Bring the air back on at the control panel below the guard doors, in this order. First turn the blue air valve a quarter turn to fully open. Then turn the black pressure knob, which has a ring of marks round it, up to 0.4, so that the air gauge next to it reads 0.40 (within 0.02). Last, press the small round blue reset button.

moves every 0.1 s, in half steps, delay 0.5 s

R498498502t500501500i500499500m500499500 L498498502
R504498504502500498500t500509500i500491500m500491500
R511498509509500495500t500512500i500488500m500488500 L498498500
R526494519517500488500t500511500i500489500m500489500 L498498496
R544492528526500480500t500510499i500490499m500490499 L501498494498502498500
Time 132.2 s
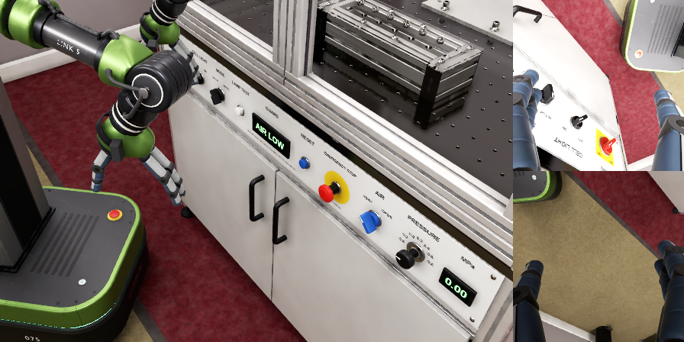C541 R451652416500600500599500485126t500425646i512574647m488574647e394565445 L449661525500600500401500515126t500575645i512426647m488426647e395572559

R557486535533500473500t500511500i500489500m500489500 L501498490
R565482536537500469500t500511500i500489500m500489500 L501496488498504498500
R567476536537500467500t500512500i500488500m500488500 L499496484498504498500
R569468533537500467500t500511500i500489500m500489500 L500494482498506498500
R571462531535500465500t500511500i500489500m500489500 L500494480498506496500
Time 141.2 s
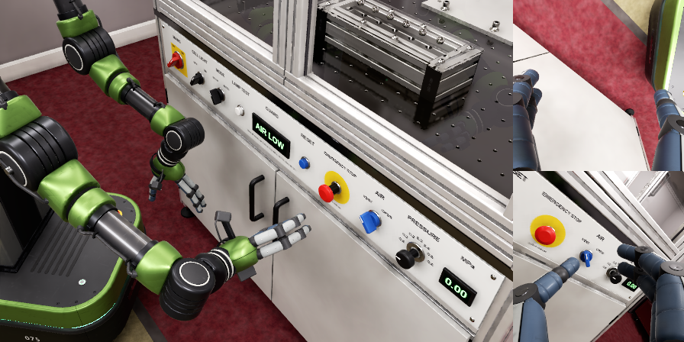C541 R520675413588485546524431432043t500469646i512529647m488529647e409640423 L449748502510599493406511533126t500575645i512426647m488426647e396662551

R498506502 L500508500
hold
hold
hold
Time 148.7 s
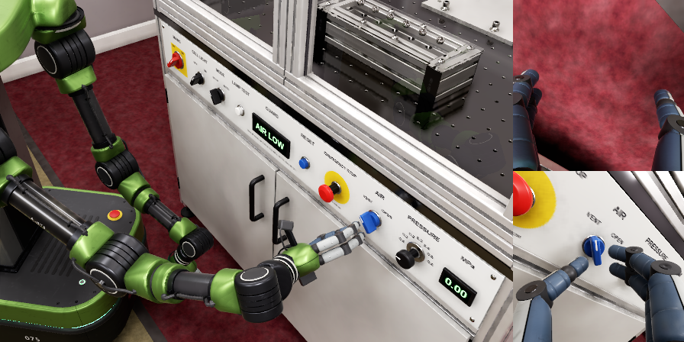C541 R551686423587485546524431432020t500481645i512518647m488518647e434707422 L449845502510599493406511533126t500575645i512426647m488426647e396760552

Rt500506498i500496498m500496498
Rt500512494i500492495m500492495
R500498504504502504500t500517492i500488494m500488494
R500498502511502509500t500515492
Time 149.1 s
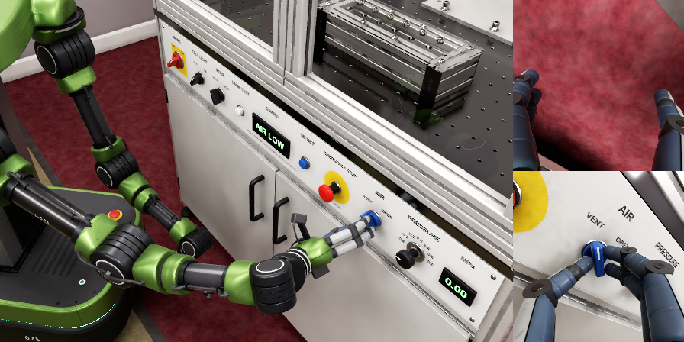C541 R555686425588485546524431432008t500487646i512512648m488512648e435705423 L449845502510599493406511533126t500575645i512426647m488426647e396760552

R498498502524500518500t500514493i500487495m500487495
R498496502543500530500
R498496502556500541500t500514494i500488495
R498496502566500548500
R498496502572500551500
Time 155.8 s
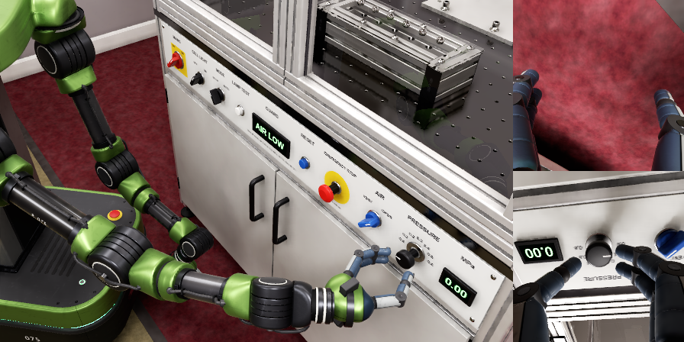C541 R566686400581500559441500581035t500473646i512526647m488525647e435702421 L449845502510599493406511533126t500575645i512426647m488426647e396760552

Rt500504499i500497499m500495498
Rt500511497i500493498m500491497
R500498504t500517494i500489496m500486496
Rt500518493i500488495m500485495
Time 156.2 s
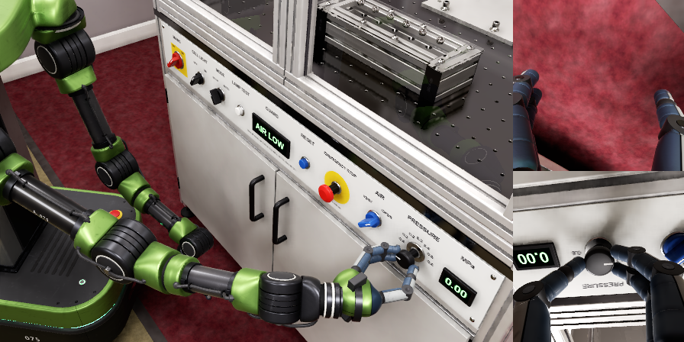C541 R569686402581500559441500581028t500477646i512521647m488521648e437699422 L449845502510599493406511533126t500575645i512426647m488426647e396760552

R500498504504498502500t500517494i500488496
R500498504514498505500
R500498504531498511500t500516494 L498500500
R500500504550498519500
R499500506568498526500
R499500506579500532500
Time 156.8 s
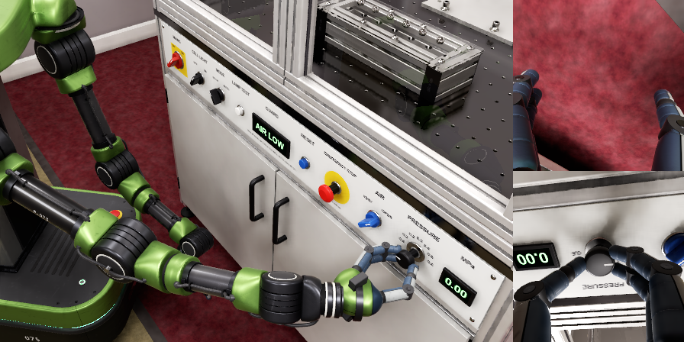C541 R569686402581500559441499581025t500478645i512520646m488521647e437699422 L449845502510599493406511533126t500575645i512426647m488426647e396760552

R499500506587502534500
R499500508589506534500
R499498508589508534500
R499498508587512536500
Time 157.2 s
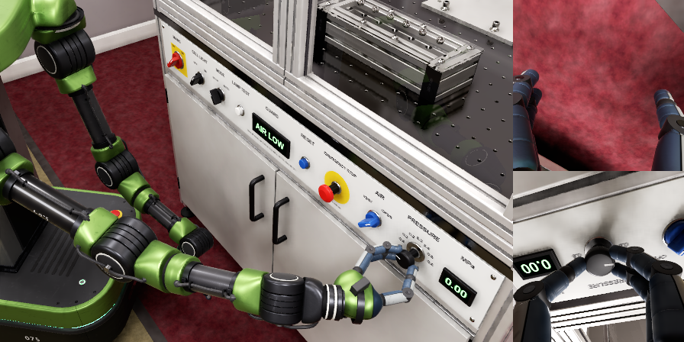C541 R569686402580493559441475577025t500478645i512520646m488521647e437697421 L449845502510599493406511533126t500575645i512426647m488426647e396760552

R499496510587514538500
R499494510587518538500
R499494510585520540500
R501492510582522542500
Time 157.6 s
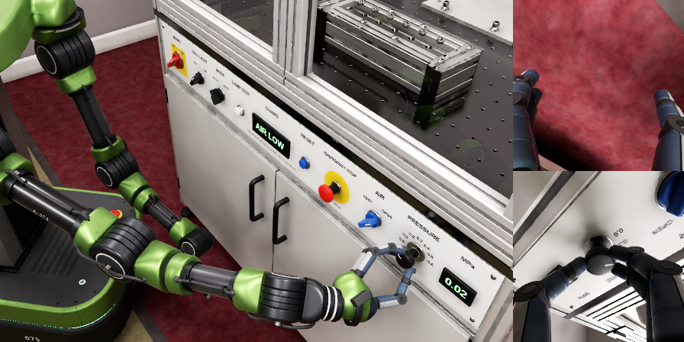C541 R569686403584481551452432555025t500479645i512520646m488521647e437699422 L449845502510599493406511533126t500575645i512426647m488426647e396760552

R501490510580524546500
R501490510580526550500
R503490508574526549500
R503490506566524546500
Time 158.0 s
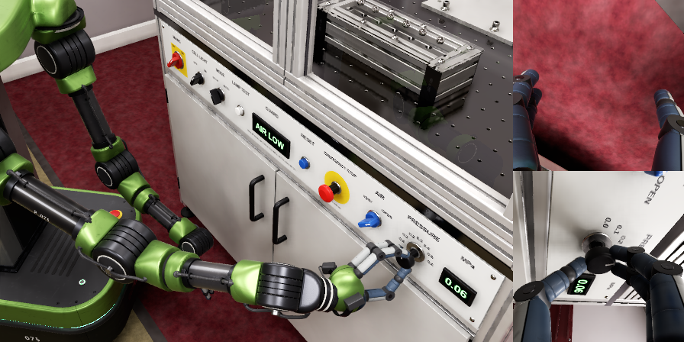C541 R569686403592480533473405518025t500479644i512521646m488521647e437702423 L449845502510599493406511533126t500575645i512426647m488426647e396760552

R503490506555520539500
R506492505539516532500
R506494505524510520500
Rt500515495i500487496m500489497
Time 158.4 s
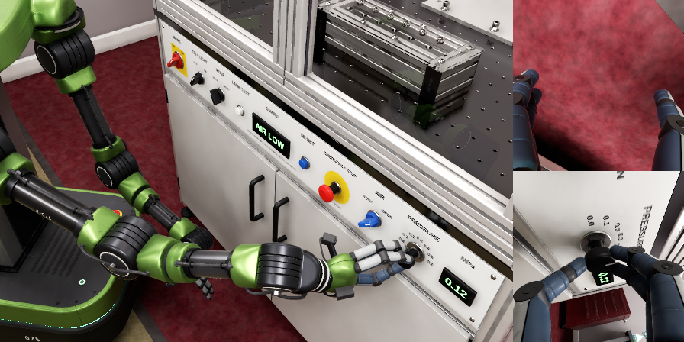C541 R568686403599495514499403477025t500479644i512521646m488521647e438699425 L449845502510599493406511533126t500575645i512426647m488426647e396760552

R506496503506502505500
hold
hold
hold
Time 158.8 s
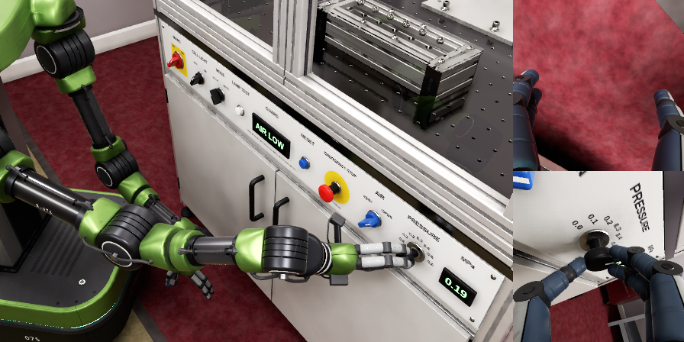C541 R568686404599512506513413453023t500479644i512521646m488517646e440692425 L449845502510599493406511533126t500575645i512426647m488426647e396760552

R504498502t500511497i500490497m500493498
R502498500t500504499i500496499m500498499
R500498498t500499500i500501500m500501500
R496498496t500498500i500502500m500502500
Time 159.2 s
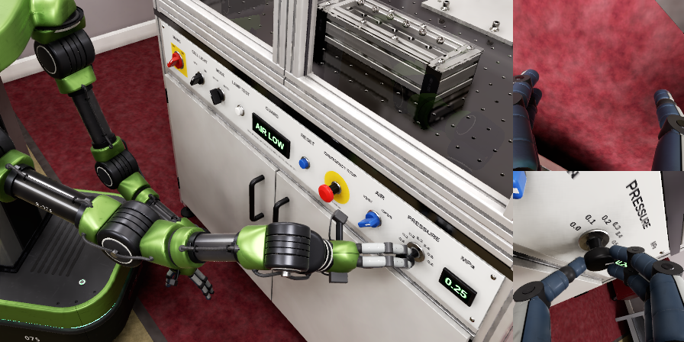C541 R568685404599514505515414450023t500479644i512520646m488517646e441690424 L449845502510599493406511533126t500575645i512426647m488426647e396760552

R489498493t500497500i500503500m500504500
R477498490t500497500i500504500m500505500 L500498502
R455498490t500493500i500507500m500510500
R436498496t500495501m500509501
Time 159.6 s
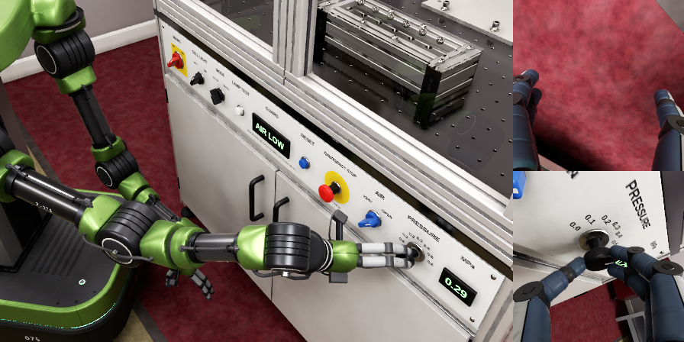C541 R568685404599514505515414450025t500477645i512521646m488517646e441690424 L449845502510599493406511533126t500575645i512426647m488426647e396760552

R423500511494498497500
R419502529491496493500
R419504547485492491500
R424508557481490490500
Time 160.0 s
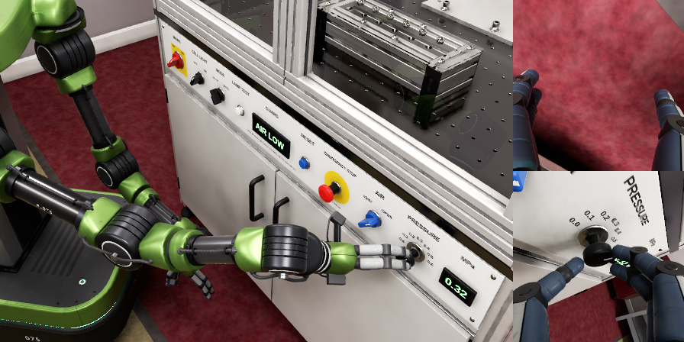C541 R564685402599514505515414450037t500472645i512527646m488525646e439694424 L449845502510599493406511533126t500575645i512426647m488426647e396760552

R430508566479490490500
R433508570477490490500
R435508572477490488500
R439508575475490488500
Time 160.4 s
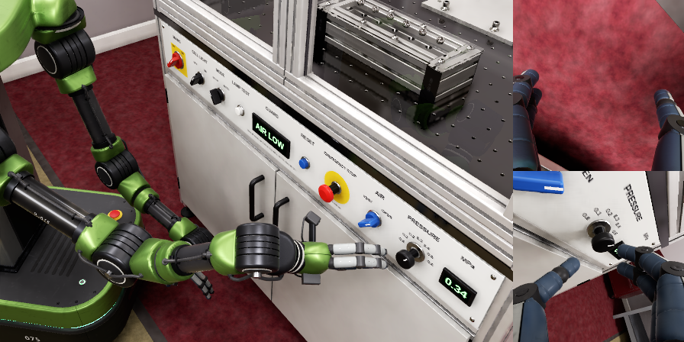C541 R553686405599512506513412454043t500470646i512529646m488529647e434710425 L449845502510599493406511533126t500575645i512426647m488426647e396760552

R443510577477490490500
R444510579477490490500
R446510579477490492500
R448510580477492492500
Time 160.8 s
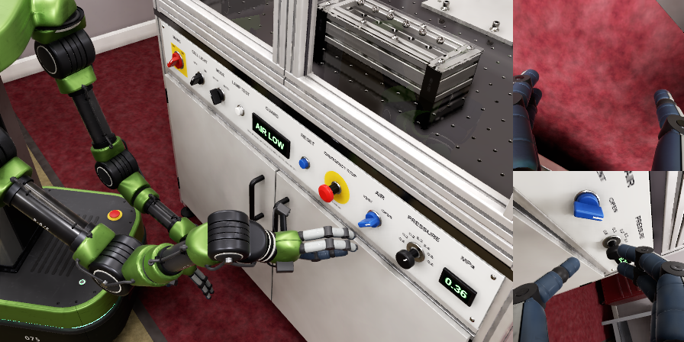C541 R542688416599507510510406466043t500470646i512529646m488529647e428723430 L449845502510599493406511533126t500575645i512426647m488426647e396760552

R450508582479492492500
R454510582479492492500
R458508584480494494500
R462508587482494494500
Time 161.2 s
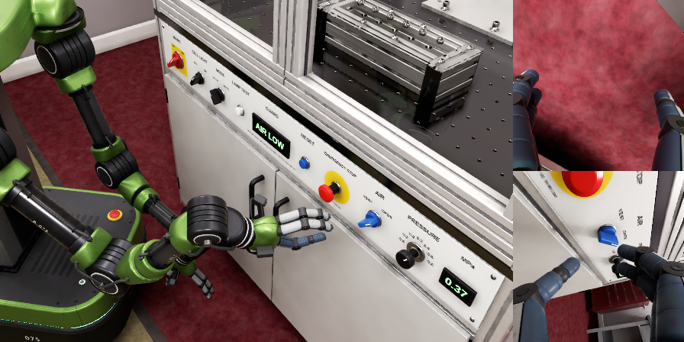C541 R531690430599503515506402481043t500470646i512529646m488529647e423733437 L449845502510599493406511533126t500575645i512426647m488426647e396760552

R468508589484496495500
R476508588488496495500
R485506579492498497500
R494504566
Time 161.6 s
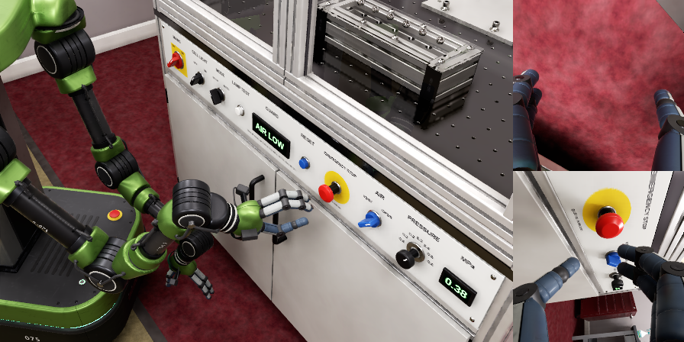C541 R524691443598501519502400493043t500470646i512529646m488529647e418740444 L449845502510599493406511533126t500575645i512426647m488426647e396760552

R500500548
R503498532
R502498520
hold
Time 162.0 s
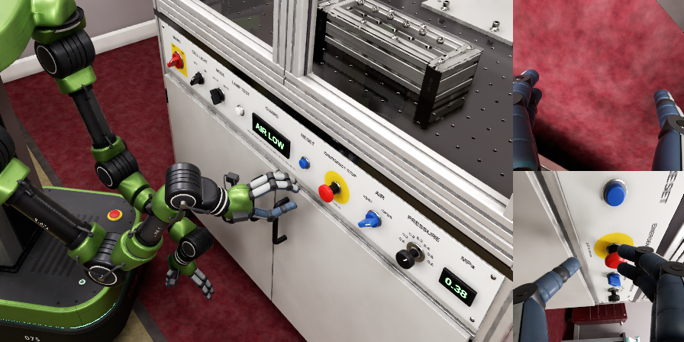C541 R521693456598500521500400499043t500470646i512529646m488529647e415744452 L449845502510599493406511533126t500575645i512426647m488426647e396760552

hold
hold
hold
hold
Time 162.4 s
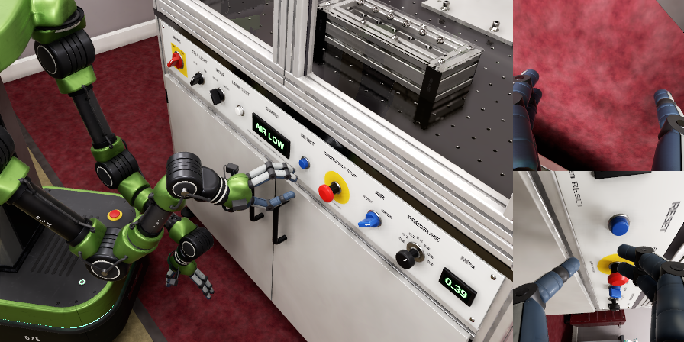C541 R521693462598500521500400500043t500470646i512529646m488529647e415744456 L449845502510599493406511533126t500575645i512426647m488426647e396760552

hold
R500500498
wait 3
R498498500
hold
hold
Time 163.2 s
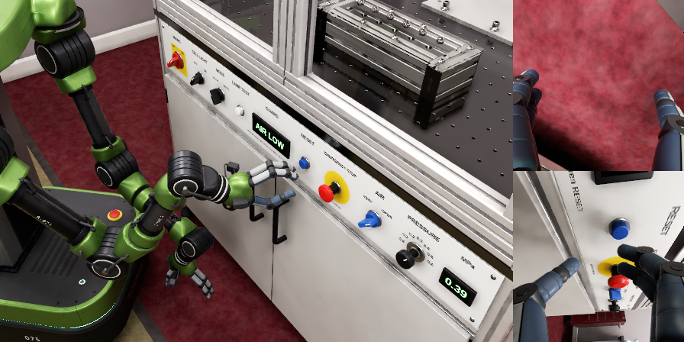C541 R521693462598500521500400500043t500470646i512529646m488529647e415744456 L449845502510599493406511533126t500575645i512426647m488426647e396760552

hold
hold
hold
hold
hold
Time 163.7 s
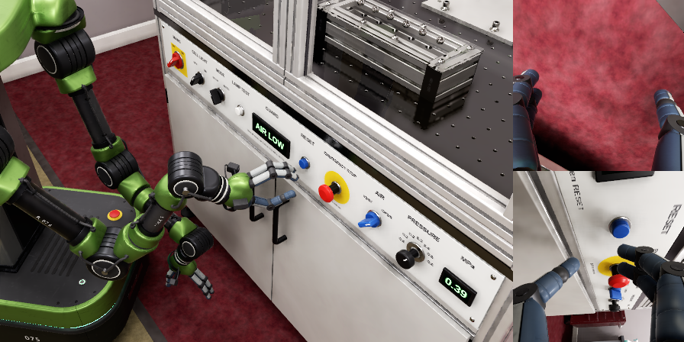C541 R521693462598500521500400500043t500470646i512529646m488529647e415744456 L449845502510599493406511533126t500575645i512426647m488426647e396760552

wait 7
R505498507
R513498511
R519498516
R521498516
R519498516
R517500514
R513500511
hold
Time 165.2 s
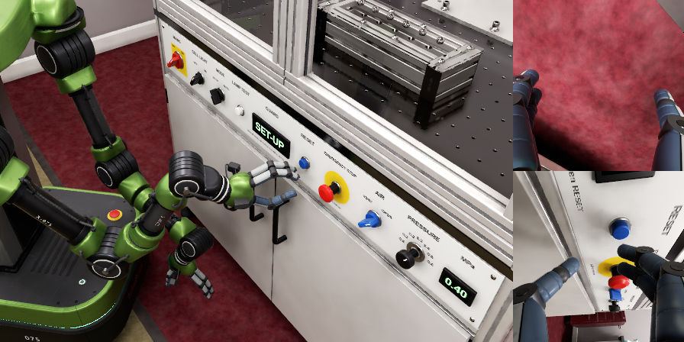C541 R522693463598500521500400500043t500470646i512529646m488529647e416743456 L449845502510599493406511533126t500575645i512426647m488426647e396760552

R505498507i500500501
L500500500
hold
R504500504
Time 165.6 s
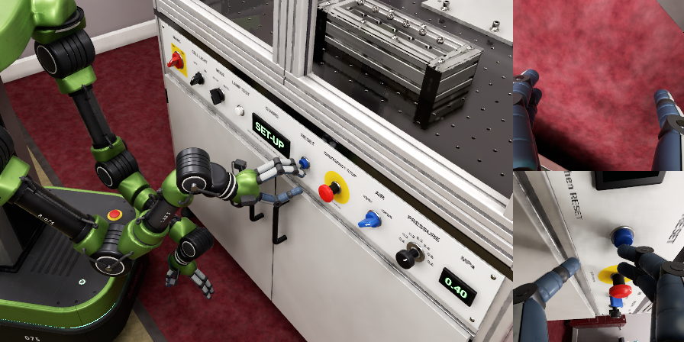C541 R526693465598500521500400500043t500470646i512529646m488529647e417742457 L449845502510599493406511533126t500575645i512426647m488426647e396760552

hold
Ri500502502
R496500500t500492500i500511502m500509500
R483500490t500489500i500516501m500511500
R460498472i500518501m500510500
R432498453i500515500
R412498435i500504499
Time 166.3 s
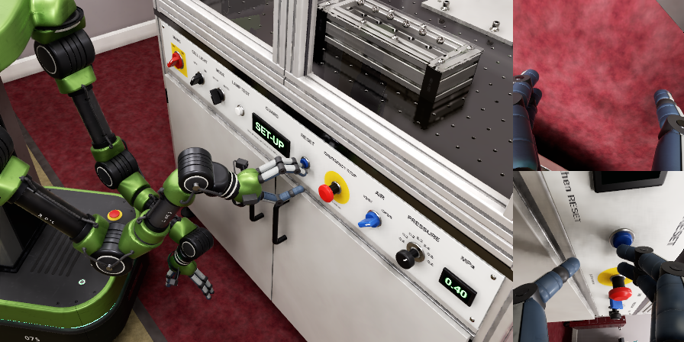C541 R526693466598499521499400499042t500470646i512529646m488529647e417742457 L449845502510599493406511533126t500575645i512426647m488426647e396760552

R400498428i500497499
R408498435i500494500
R426498449
R449498465i500497500
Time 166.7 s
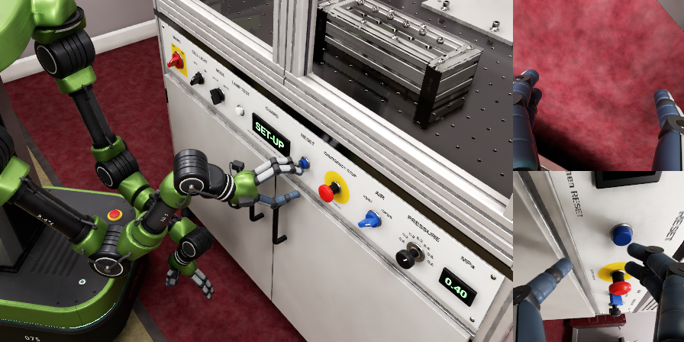C541 R521693462598500521500400500066t500459646i512545647m488539647e415744456 L449845502510599493406511533126t500575645i512426647m488426647e396760552

hold
hold
hold
hold
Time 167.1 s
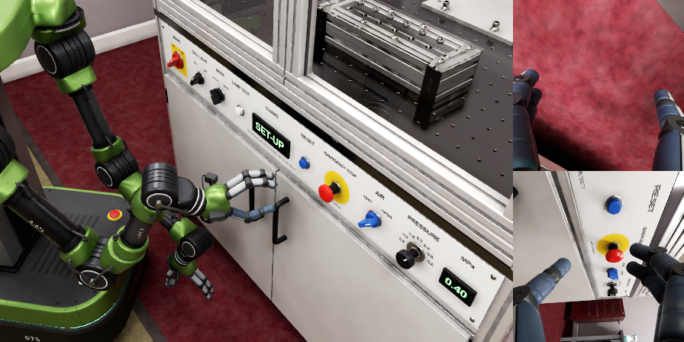C541 R505693451598500521500400500065t500459646i512541647m488540647e408749450 L449845502510599493406511533126t500575645i512426647m488426647e396760552

hold
hold
hold
hold
